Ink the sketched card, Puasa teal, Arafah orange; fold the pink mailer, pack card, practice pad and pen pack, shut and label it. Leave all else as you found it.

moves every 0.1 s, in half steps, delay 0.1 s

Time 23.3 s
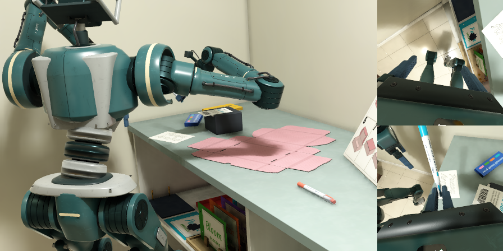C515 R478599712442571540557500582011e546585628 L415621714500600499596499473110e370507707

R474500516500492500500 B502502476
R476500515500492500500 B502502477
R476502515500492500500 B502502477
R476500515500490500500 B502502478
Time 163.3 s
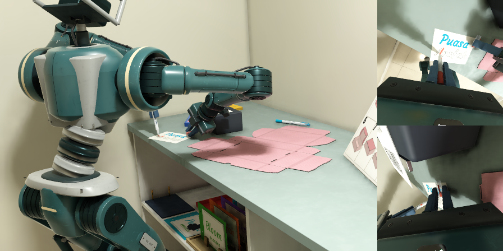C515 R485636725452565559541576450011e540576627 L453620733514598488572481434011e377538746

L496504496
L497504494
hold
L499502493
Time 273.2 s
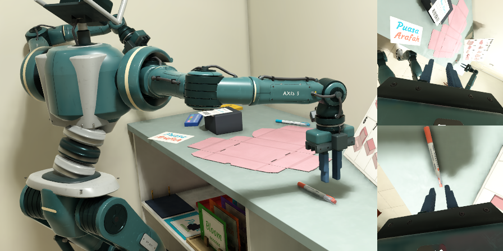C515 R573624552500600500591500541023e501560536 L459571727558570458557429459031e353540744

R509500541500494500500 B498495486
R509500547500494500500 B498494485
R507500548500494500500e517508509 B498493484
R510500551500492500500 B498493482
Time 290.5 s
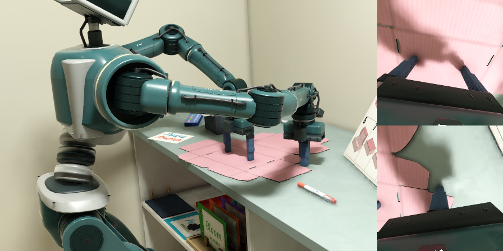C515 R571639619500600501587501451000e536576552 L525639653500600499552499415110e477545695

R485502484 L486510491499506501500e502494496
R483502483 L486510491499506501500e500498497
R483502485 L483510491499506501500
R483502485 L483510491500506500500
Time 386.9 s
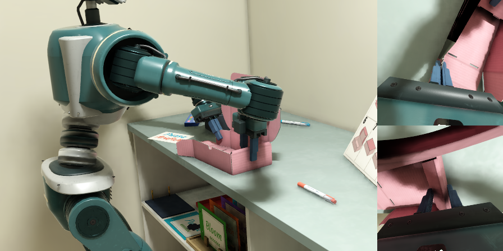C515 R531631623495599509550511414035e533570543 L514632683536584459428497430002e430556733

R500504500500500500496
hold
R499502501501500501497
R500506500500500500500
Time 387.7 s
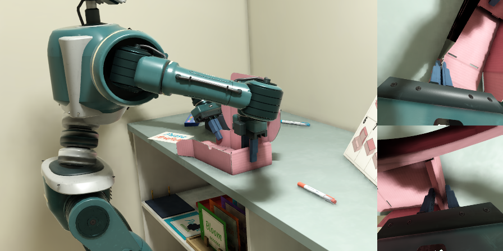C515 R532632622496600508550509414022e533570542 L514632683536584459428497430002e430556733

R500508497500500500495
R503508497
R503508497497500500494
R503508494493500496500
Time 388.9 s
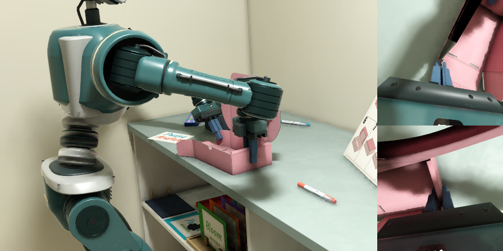C515 R533633621500600501550501413011e533570545 L514632683536584459428497431002e430556733

hold
hold
hold
hold
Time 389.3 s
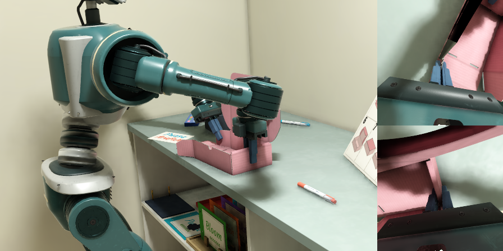C515 R533633621501600501550500414010e533570545 L514632683536584459428497431002e430556733

hold
hold
hold
hold
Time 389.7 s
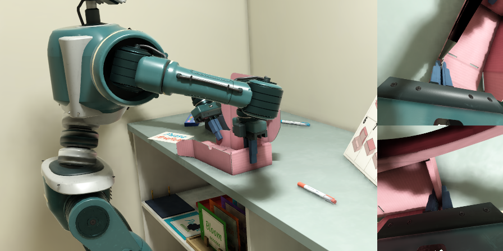C515 R533633620501600501550500414009e533570545 L514632683536584459428497431002e430556733

hold
hold
hold
hold
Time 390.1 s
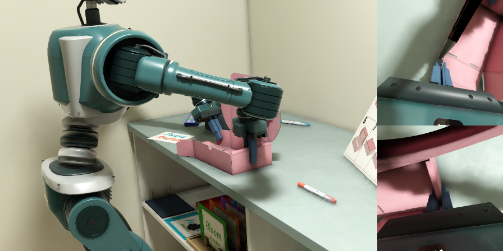C515 R533633620501600500550500414009e533570545 L514632683536584459428497431002e430556733

L500500500
R500502500
hold
hold
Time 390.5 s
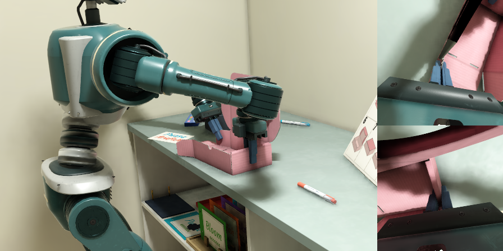C515 R533633620501600500550500413009e533570545 L514632683536584459428497431002e430556733

hold
R500504500
R500506500
R500508500
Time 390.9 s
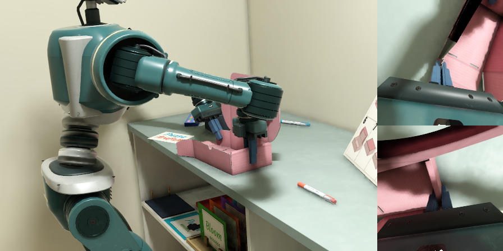C515 R533633620501600500550500414009e533570545 L514632683536584459428497431002e430556733

R500510500
R501514499
R501516499
R501518499
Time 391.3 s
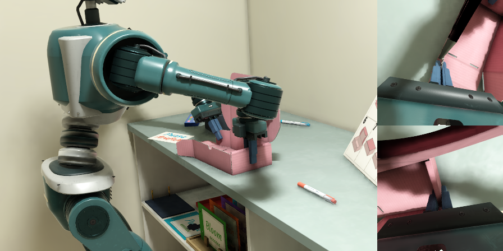C515 R533633620501600500550500414009e533570545 L514632683536584459428497431002e430556733

R501520499
R500522500
R500522500
hold
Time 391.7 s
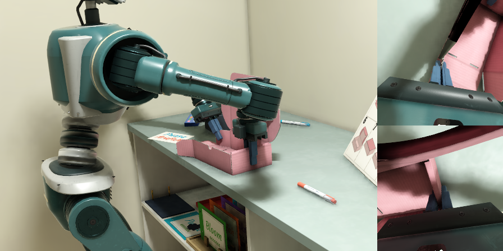C515 R533635620501600500550500414009e533571545 L514632683537584459428497431002e430556733

R500516500
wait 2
R500516500499500501490
hold
R500518500
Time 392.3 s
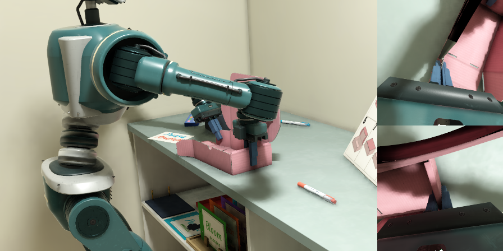C515 R533635620501600500550500414008e533571545 L514632683537584459428497431002e430556733

R499520501e500502503
R499524501e500502503
R499526501
R499530501
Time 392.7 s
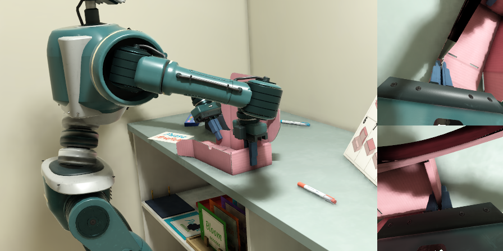C515 R533635620501600500550500414008e533570546 L514632683537584459428498430002e430556733

R500532500
R499536499
R499538499
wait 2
R500532500500502503508
R500526500
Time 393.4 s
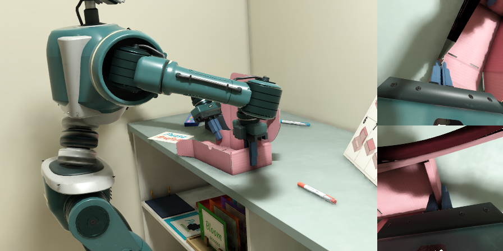C515 R533635621501600500550500414009e533570546 L514632683537584459428498430002e430556733

R500520500
R499504501
R499502501500500500500
R497498500
hold
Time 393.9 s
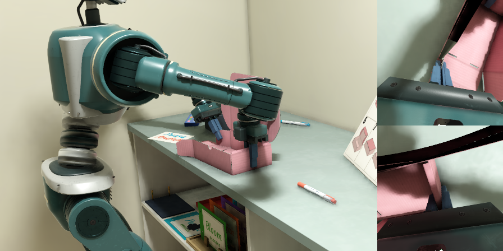C515 R533636621500600500550500413009e533570546 L514632683536584459428497431002e429556733

hold
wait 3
R500498500
hold
hold
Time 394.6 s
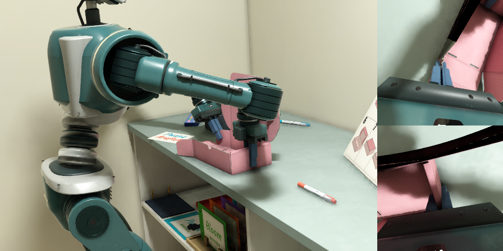C515 R532636620500600500550500413009e533570546 L514632683537583459428497431002e429556733

hold
R500502500501500499509
hold
R500502500504500496500
R503502503507500490500
R506502503510500482500
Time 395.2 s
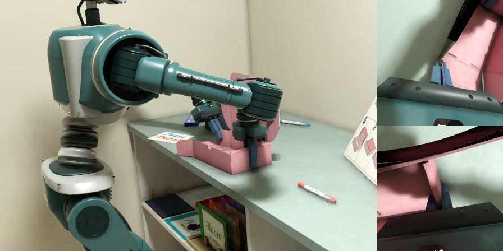C515 R533636620502600502550500413009e533571545 L514632683536584459428497431002e430556733

R507500504512500478500
R507500504515500475500
R510498504518500472500
R508498506518500472500
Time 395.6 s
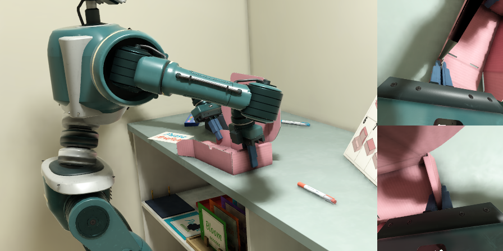C515 R534636621519597511550500414009e532571540 L514632683537584459428497431002e429556733

R508498506516502471500
R510496507516502471500
R508496506515502472500e495508491
R508496506515502475500e495508491
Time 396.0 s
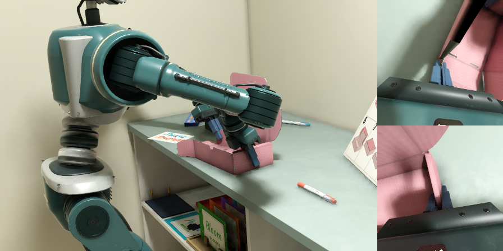C515 R536635622539589523551500414009e530573537 L514632683537583459428498430002e429556733

R507496504512502478500e494512494
R506498506510502482500e494512497
R504498504507502485500
R503500503504502490500
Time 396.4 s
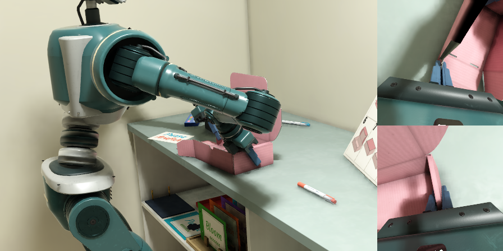C515 R537634623551581530551501414010e529575535 L514632683537584459428498430002e429556733

hold
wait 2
R503504503
R503508503
R501510501
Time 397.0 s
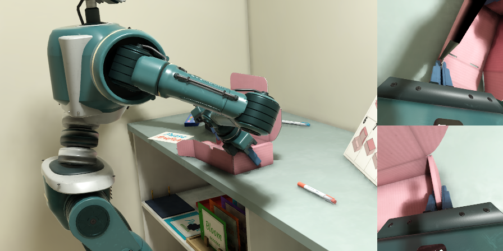C515 R537634623553579532550501414009e529576535 L514632683537584459429497430002e429556733

R501514501
R501516501
R501518501
R501520501
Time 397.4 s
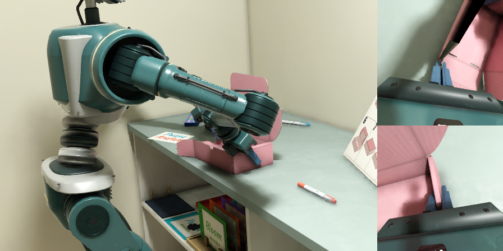C515 R537634623553578532550501414009e529576535 L514632683537584459429498430002e429556733

R501522501
R501524501
hold
hold
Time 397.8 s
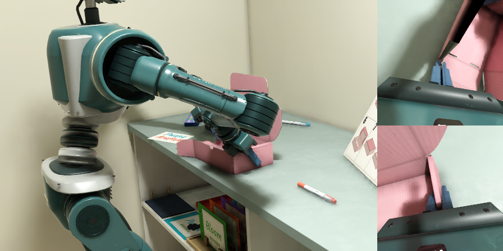C515 R537635623553579532550501414010e529576535 L514632683537584460429498430002e429556733

hold
hold
hold
R501520501499500499500
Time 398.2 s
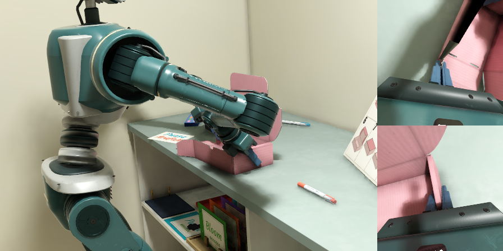C515 R537635623553579531550501413010e529576535 L514632683537584459429498430002e429556733

hold
hold
hold
R501520501499500499507
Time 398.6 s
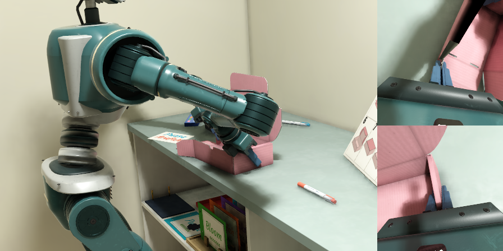C515 R537635623553579531551500414009e529576535 L514632683537584459429498430002e429556733

R501522501
R501524501
hold
R501528501
R501530501
R503532500
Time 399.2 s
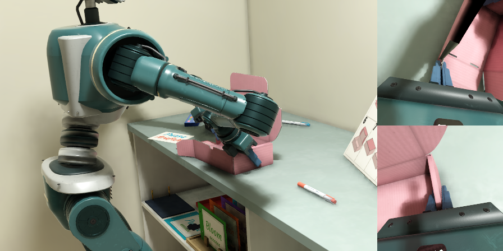C515 R537635623553579532551500414010e529576535 L514632683537584460429498430002e429556733

R503534500
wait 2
R503534500
R501536501
R501538501
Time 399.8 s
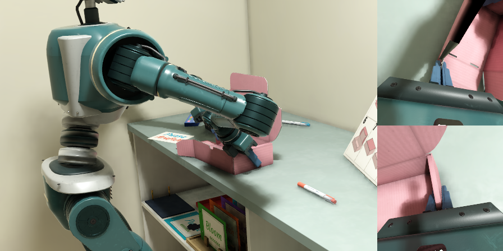C515 R537635623553579532551500414010e529576535 L514632683537584460429498430002e430556733

R501540501
R501540501
R501540501
hold
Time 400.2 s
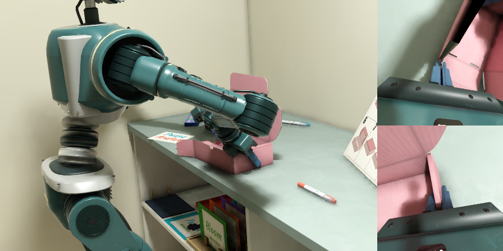C515 R537636623552579531551500414010e529576535 L514632683537584460429498430002e430556733

hold
hold
hold
hold
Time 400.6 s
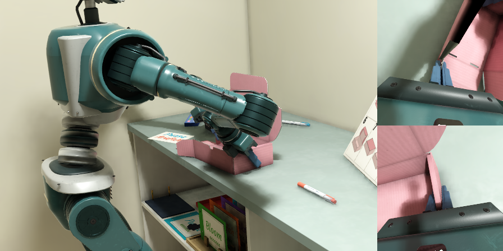C515 R537636623552580531551500414010e529576535 L514632683537584460429498430002e429556733

R501532501502502496509
R501526501
R503516503
R503508503
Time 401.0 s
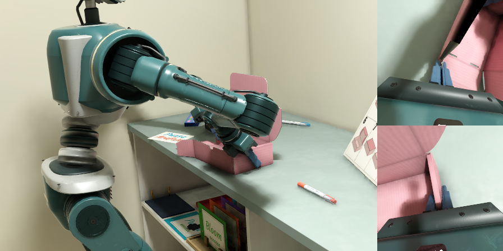C515 R537636623551580531551501414010e529576535 L514632684537584459428498430002e429556733

R503500503
R503496503502502496500
R501492501
R501492501
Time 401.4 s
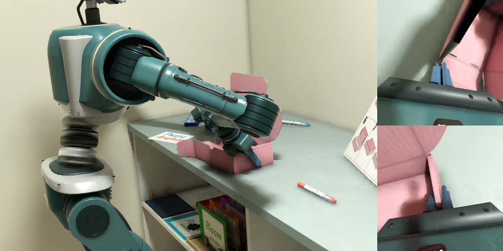C515 R537635623553579531551500414010e529577535 L514632683537583459428498430002e429556733

R500494503e506494506
hold
hold
R503498503
